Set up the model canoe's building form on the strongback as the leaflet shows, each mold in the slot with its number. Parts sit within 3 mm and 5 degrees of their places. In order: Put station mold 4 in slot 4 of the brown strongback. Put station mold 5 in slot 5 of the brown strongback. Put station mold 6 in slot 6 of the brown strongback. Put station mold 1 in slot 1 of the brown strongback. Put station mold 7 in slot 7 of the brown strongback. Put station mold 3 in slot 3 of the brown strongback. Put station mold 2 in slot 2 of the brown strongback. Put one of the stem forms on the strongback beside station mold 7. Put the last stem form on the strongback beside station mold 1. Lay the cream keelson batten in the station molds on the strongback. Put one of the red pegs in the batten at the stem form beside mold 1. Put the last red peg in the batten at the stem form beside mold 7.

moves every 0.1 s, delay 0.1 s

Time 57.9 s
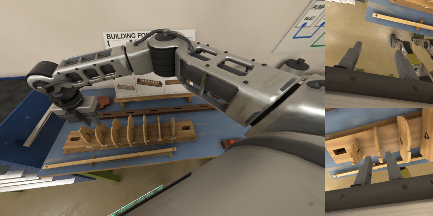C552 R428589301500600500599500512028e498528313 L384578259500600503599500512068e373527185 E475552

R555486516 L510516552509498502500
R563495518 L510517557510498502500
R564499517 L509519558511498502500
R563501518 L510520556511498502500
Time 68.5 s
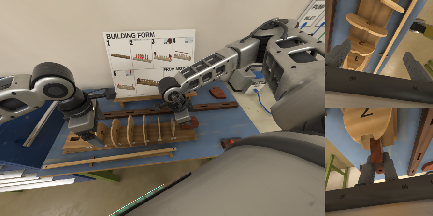C552 R524601312543590506488500599018e565525327 L440586292500600500531500405104e383536248 E475552

R500505500
R500504500
hold
R500501500
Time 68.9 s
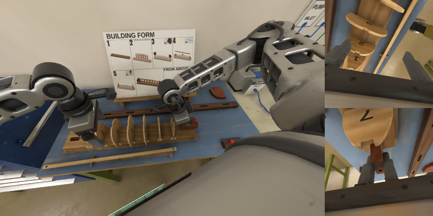C552 R524603312543590506488500599018e564526327 L440586292500600500531500405104e383536248 E475552

hold
hold
R500500500
hold
hold
hold
R500500500500500500522
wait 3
R498496500
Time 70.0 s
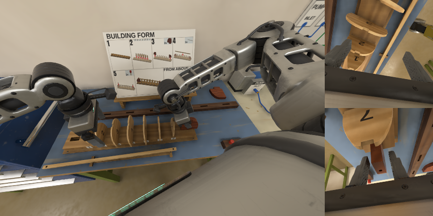C552 R524603312543590506488500599040e564527327 L440586292500600500531500405104e383536248 E475552

R493485500
R490472500499500500540
R493460501500500500540
R504462508502505501540
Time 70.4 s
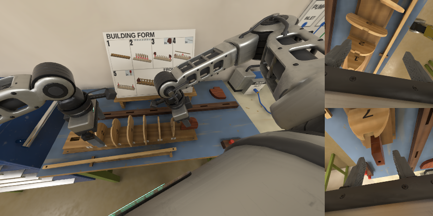C552 R521594312543590505488500599069e563524327 L440586292500600500531500405104e383536248 E475552

R521482522505516505524
R535503534508525509500
R541514541509529511500
R542517544510529511500
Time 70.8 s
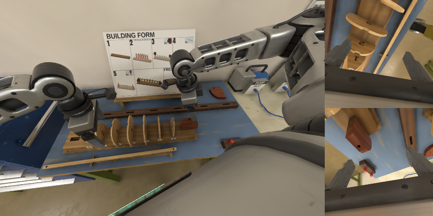C552 R533590325533594502521491597104e584521318 L440586292500600500531500405104e383536248 E475552

R541517545510529510500
R541518545510529511500
R540519546511529511500
R541520546511529510500
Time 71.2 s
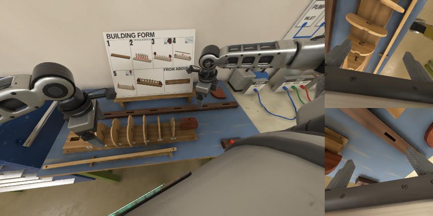C552 R549596342520598503558485580104e597524308 L440586292500600500531500405104e383536248 E475552

R542518546510528511500
R543517545510528511500
R543517544511529511500
R541518544511529511500
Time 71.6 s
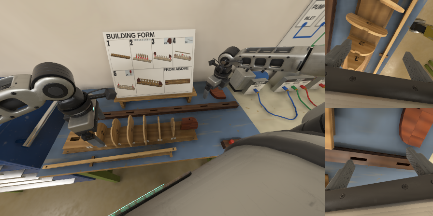C552 R567604362507599512588488546104e603526301 L440586292500600500531500405104e383536248 E475552

R538517543510527510500e495501508
R532514539508523508500
R523510530507517506500
R514507519505511504500
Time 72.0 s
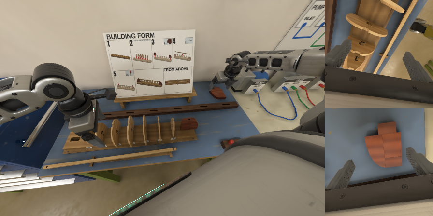C552 R583611379501597523600497509104e602528303 L440587292500600500531500405104e383536248 E475552

R505502509
hold
R498500501
hold
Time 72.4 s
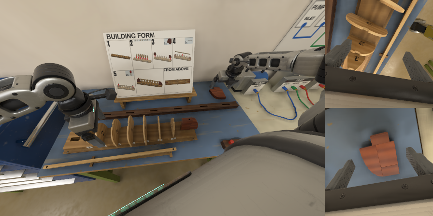C552 R585612383500597526600500502104e600529305 L440587292500600500531500405104e383536248 E475552

R499504501
R499512502
R498517504
R498518505
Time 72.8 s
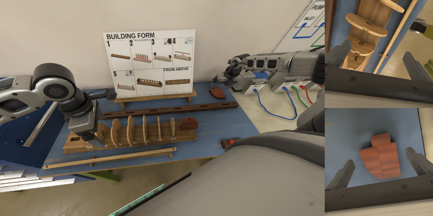C552 R585616383500597526600500503104e599529306 L440587292500600500531500405104e383536248 E475552

R499517505
R500515504
R500511503
hold
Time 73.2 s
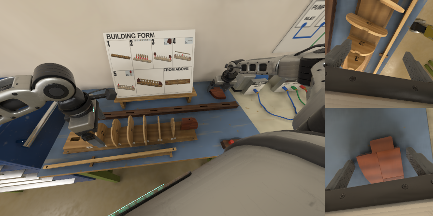C552 R584623385500597526600500503104e595533310 L440587292500600500531500405104e383536248 E475552

R500501501500500500460
R500500500500500500460
R500500500500500500460
R500500500500500500490
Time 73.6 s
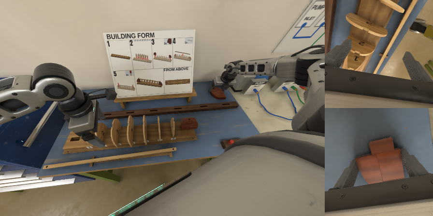C552 R584624386500597526600500503081e594533310 L440587292500600500531500405104e383536248 E475552

R500496500500500501490 L502498502501503499460
R500487499500500501490 L507494506504509495460
R500475499500500500500 L513488511508515490460
R501465498 L518484514511521486476
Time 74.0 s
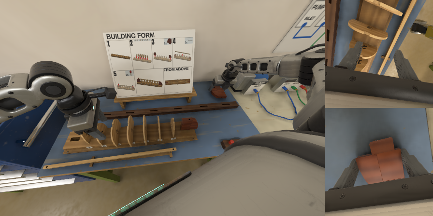C552 R584620385499597526600500503081e595532309 L442585294506600504523503403051e383536247 E475552

R498459495499501500500 L520482515513525484500
R490456490497504500500 L521480515514526484500
R479460481494509501500 L521480515515526484500
R468473469491515501500 L520480515515526484500
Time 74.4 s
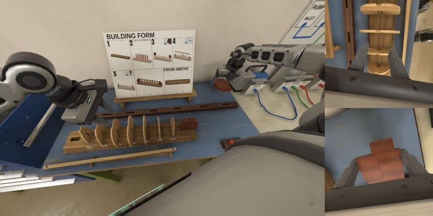C552 R581602382500597523600500498081e601527304 L451577301532593517489521403040e381538244 E475552

R460485459488519501500 L520480514514526484500
R456490455487521502500 L521479514514526484500
R455491455487521502500e497494504 L521479514514526484500e503508503
R454491456487521502500 L520478512514526484500e510513510
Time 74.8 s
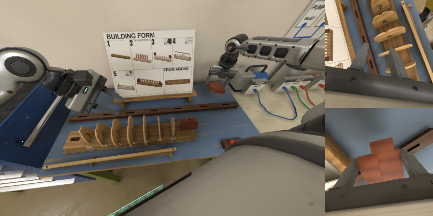C552 R565595364502600507595500470081e603525302 L460568307560578517461547420040e382542243 E475552

R453490458487521502500 L519479511514525484500
R452490458487521502500 L518485510513524484500
R449488458487521502500 L518493509511520487500
R447487460486521502500e483494517 L518506505506511494500
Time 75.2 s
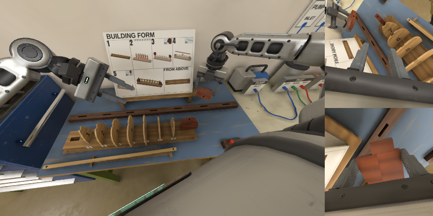C552 R542589344498599487579493440081e598523307 L469560312582558503451572452040e390550251 E475552

R445487463486521502500e480492519 L516513502
R442487467487521502500 L508509500
R441488470487521502500 L502503499
R441488472487521502500
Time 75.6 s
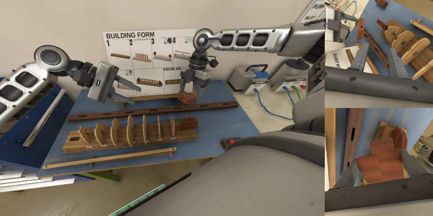C552 R518583329490595470558481420081e588520316 L473563313582557502450574454040e392552252 E475552

R443488474487521502500
R445489476488520502500e473496516
R452490480489517502500e476497513
R464492485492513502500e481498509
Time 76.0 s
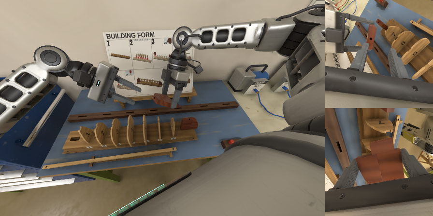C552 R495578319478588459534467412081e576519322 L473563313582557502450574454040e392552252 E475552

R476496490495509502500
R488498496497504501500
R497499499
hold
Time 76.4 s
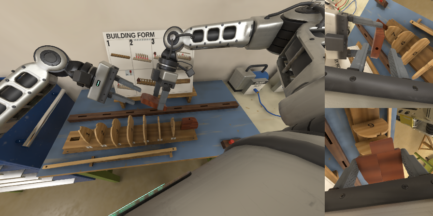C552 R489577317474586456527463411081e573519324 L473563313582557502450574454040e392552252 E475552

hold
L510506502
L519511503501500500500
L521514502
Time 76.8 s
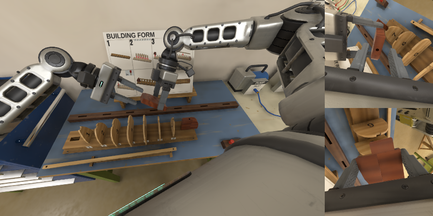C552 R489577317474586456527463411081e573519324 L476565313582557502450574454040e393553253 E475552

L518512501
L510508501
L503502500500500500460
L500500500
